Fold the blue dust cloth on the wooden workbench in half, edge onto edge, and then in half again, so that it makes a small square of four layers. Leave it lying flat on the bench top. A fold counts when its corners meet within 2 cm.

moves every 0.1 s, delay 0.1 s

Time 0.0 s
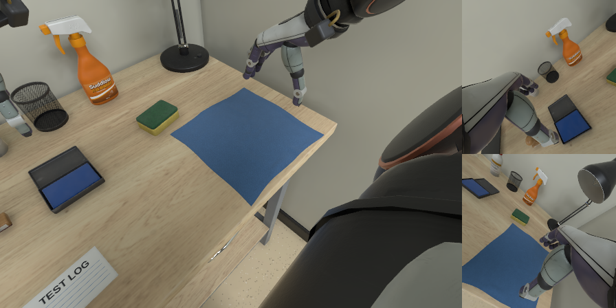C551 R519567347500600500428500569093t515490622i521603619m504605623r487605619l472601598e584462297 L414563324500600500572500431093t515510622i521397619m504395623r487394619l472398598e394538237

hold
R501501502t500504500i500497501m500496500r500496500l500498501 L505501501t500496500i500503501m500504500r500504500l500502501
R503504507t500507500i500494502m500493500r500493500l500495503 L514504503t500493500i500506502m500507500r500507500l500505503
R505507513t500510500i500491503m500490500r500490500l500493504 L524508505t500490500i500509503m500510500r500510500l500507504
R506510517t500510500i500490503m500489500r500490500l500493503 L532511508t500490500i500510503m500511500r500510500l500507503
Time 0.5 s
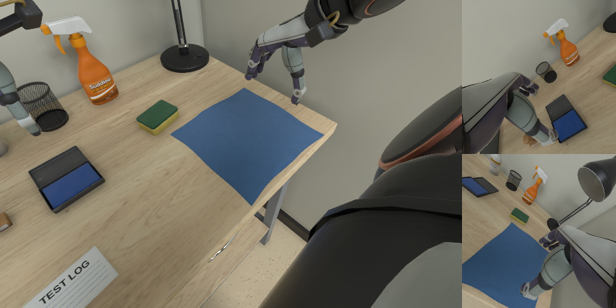C551 R520569350500600500428500569085t515497622i521597621m504598623r488598620l472597601e584463299 L420565326500600500572500431086t515503622i521403621m504402623r488402620l472403601e396539240

R506511519500501500500t500511500i500490502m500489500r500490500l501493503 L536512508500501500500t500489500i500510502m500511500r500510500l501507503
R506512519t500511500i500490501m500489500r500490500l501493503 L538513508t500489500i500510501m500511500r500510500l501507503e513497519
R506512518t500509500i500489501m500490500r500489500l500494502 L537513508t500490500i500511501m500510500r500511500l500506502e514491520
R507512518t500507500i500489500m500490500r500489500l500493502 L536513508t500493500i500511500m500510500r500511500l500507502e517498521
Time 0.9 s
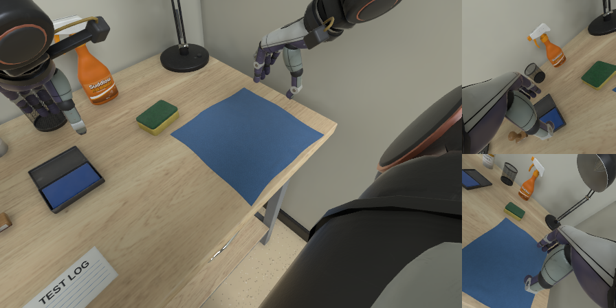C551 R523575358500600500429500570058t515510622i521584623m504584623r488584620l472588605e584468306 L436571329500600500572500430058t515489622i521416623m504416623r488415620l472412605e402539249

R507512519t500506500i500489500m500489500r500489500l500492502 L537514508t500495500i500511500m500511500r500511500l500508502e519504521
R506513519t500506500m500495500r500495500l500493502 L537514508500501500500t500495500m500505500r500505500l500507502e521508520
R505513518t500506500i500498500m500495500r500496500l500493502 L536514509t500494500i500502500m500505500r500504500l500507502e523509520
R506513517501501500500i500498500m500499500l500498500 L536515508t500496500i500502500m500501500l500502500e523505519
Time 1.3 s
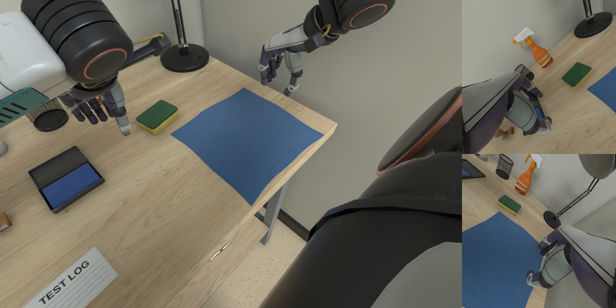C551 R526580366500600500429500570041t515518622i521574623m504575623r488575620l472578607e583472313 L452577333500600500571500430041t515482622i521426623m504426623r488425620l472421607e411541258

R506514517t500504498i500494499m500496499l500497500 L536516508t500496498i500506499m500504499l500503500e523503518
R506514517t500497500i500499500m500499500 L536515508t500503500i500501500m500501500e523502517
R505515517500501500500t500499500l500498500 L535516508500501500500t499500500l500502500e525507516
R505515516t500501500i500501500 L534517508t500499500i500499500e527510515
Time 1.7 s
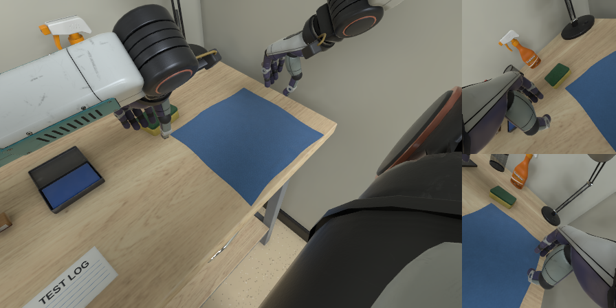C551 R528587374500600500429500571038t515519622i521572623m504572623r488573620l472575607e584478319 L468585337500600500571500429038t515481622i521428623m504428623r488426620l472424607e422543266

R505517515t501513497i500494499m500497499 L534519507t501487497i500506499m500503499e527510513
R505517514t500502500i500501500m500501500 L534519507t500498500i500499500m500499500
R504517513t500501500i500501500m500499500 L532520507t500499500i500499500m499500500
R504517511t499496501i500504500m500501500 L528521506501501500500t499504501i500496500m500498500
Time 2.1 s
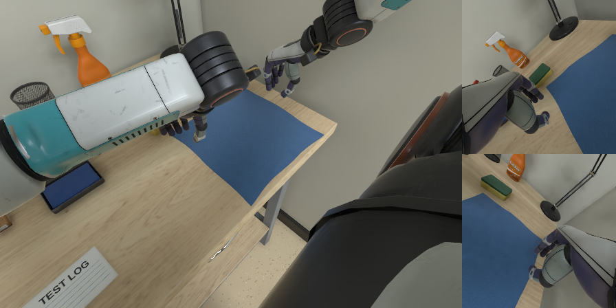C551 R530595380500600500430500571032t515524621i521571623m504572623r488573620l472575607e583486325 L482593340500600499571500429032t515476621i521429623m504428623r488426620l472425607e435548271

R503514507500501500500t500498501i500502500m500501500 L521518505t500502501
R501510504 L514513503i500499500
R500505502 L508507501
hold
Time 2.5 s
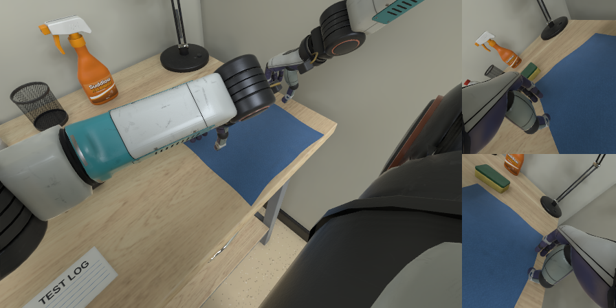C551 R531600383500600500430500572035t515522622i521573623m504573623r488573620l472575607e584491327 L489600342500600500570500429036t515478622i521427623m504427622r488426620l472425607e442551273

R500499500
hold
hold
R500504497 L502504499
R500509492 L506510497
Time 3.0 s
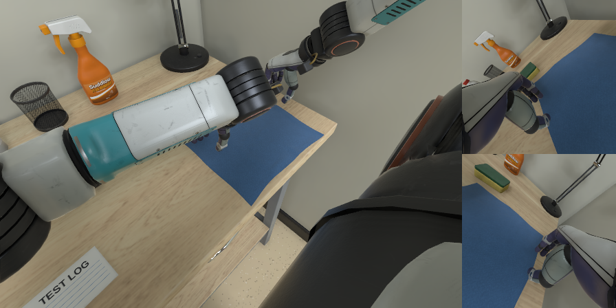C551 R531601383500600500430500572036t515522622i521573623m504573623r488573620l472575607e585492327 L490600342500600500570500429036t515478622i521427623m504427622r488426620l472425607e442552273

R500515491 L507516497e507516497
R500519493 L505519498e507520495
R499518496 L502518499e505516495
R499513499501500500500 L501513499500500499500e503511496
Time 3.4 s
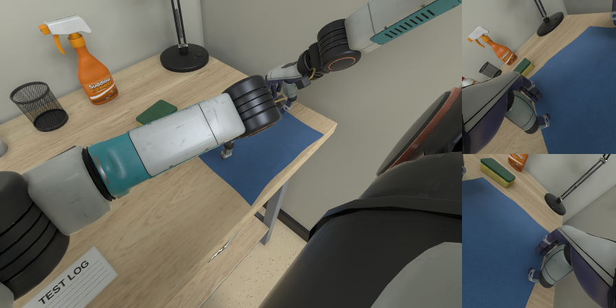C551 R531608380500600500430500572036t515522622i521573623m504573623r488573620l472575607e591501327 L492608341500600500570500429036t515478622i521428623m504427622r488426620l472425607e445558271

R500508499 L500507499e502508497
L500502500500500500500
hold
hold
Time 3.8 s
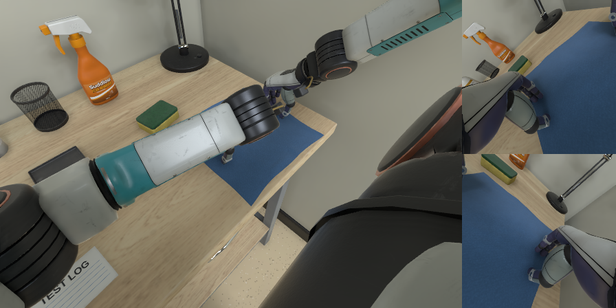C551 R531610380500600501430500572035t515522622i521573623m504573623r488573620l472575607e592504327 L492610341500600500570500428036t515478622i521428623m504427622r488426620l472425607e445560270

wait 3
R500501500 L500501499
R500502500
R500502499 L500501500
R500503500t500501500 Lt500498499i500498500r500502500l500502500
R500503500 L500502500t499500500i500500501r500501500l501502500
